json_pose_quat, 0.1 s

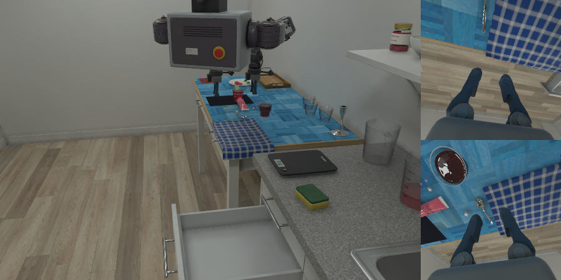R 412 -84 1025, 0 0 -100, -88 -47 0, 30. L 319 92 1025, 0 0 -100, -88 -47 0, 30. Base. Camera -1337 -509 1546, 85 33 -41, 35 -94 -1
{"right": {"position": [0.412, -0.084, 1.025], "rotation": [0.000, 0.856, -0.517, 0.000], "gripper": 0.030}, "left": {"position": [0.319, 0.092, 1.025], "rotation": [0.001, 0.857, -0.515, -0.002], "gripper": 0.030}, "base": [0.000, 0.000, 0.000]}

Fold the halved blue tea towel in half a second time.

{"right": {"position": [0.413, -0.082, 0.974], "rotation": [0.003, 0.859, -0.513, -0.002]}, "left": {"position": [0.317, 0.096, 0.975], "rotation": [0.004, 0.859, -0.511, -0.003]}}
